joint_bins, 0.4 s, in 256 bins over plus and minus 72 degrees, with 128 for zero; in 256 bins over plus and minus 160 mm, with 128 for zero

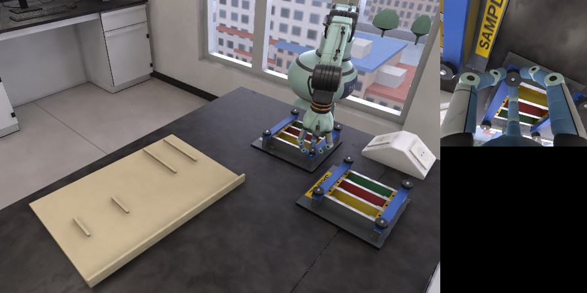R joints 69 72 31 4 75 114, 250 -666 83, 0 0 -100, -100 7 0, 25, tips 0 -21 145, 18 9 146, -17 9 146. Torso joints 322. Base. Camera 615 -1541 733, -54 61 -58, 75 66 0

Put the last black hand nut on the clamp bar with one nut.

128 128 127 128 128 210 18 128 126 129 130 129 130 127 130 129 128 128 128 128
